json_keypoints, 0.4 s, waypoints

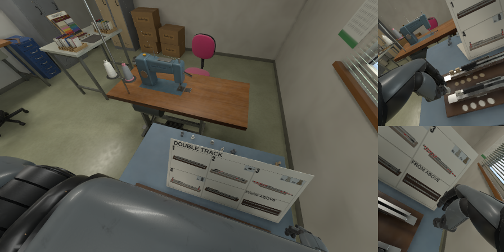R 154 -355 129, 0 0 -100, 100 -9 0, 29, tips 17 24 123, 26 69 125, 6 70 124, -13 40 66. L 73 309 102, 8 -19 -98, -99 -16 -5, 0, tips 16 -37 123, 24 -53 124, 6 -54 124, -14 -43 57. Base. Camera 119 21 744, 56 17 -81, 29 -96 0
{"right": {"points": [154.5, -355.2, 248.8, 129.4, -352.8, 128.9, 178.7, -357.3, 128.7], "thumb": [16.8, 23.6, 123.4], "index": [25.6, 69.3, 124.9], "middle": [5.6, 69.8, 124.4], "ring": [-13.1, 40.4, 66.3]}, "left": {"points": [64.1, 330.9, 219.5, 63.6, 307.1, 101.4, 83.3, 310.3, 102.4], "thumb": [16.3, -37.0, 122.7], "index": [24.0, -52.5, 124.5], "middle": [5.6, -53.8, 123.7], "ring": [-13.6, -43.1, 56.6]}, "base": [0.0, 0.0, 0.000]}

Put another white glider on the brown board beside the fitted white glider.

{"right": {"points": [155.3, -355.2, 248.6, 130.0, -352.9, 128.7, 179.5, -357.4, 128.5], "thumb": [17.0, 23.7, 123.5], "index": [25.2, 69.1, 125.0], "middle": [5.6, 69.9, 124.3], "ring": [-13.3, 40.1, 66.2]}, "left": {"points": [54.6, 329.2, 187.7, 54.1, 305.3, 69.7, 73.8, 308.5, 70.6], "thumb": [17.3, -44.0, 120.7], "index": [24.0, -46.5, 122.5], "middle": [5.6, -51.7, 122.6], "ring": [-13.5, -43.2, 56.7]}, "base": [0.0, 0.1, 0.000]}
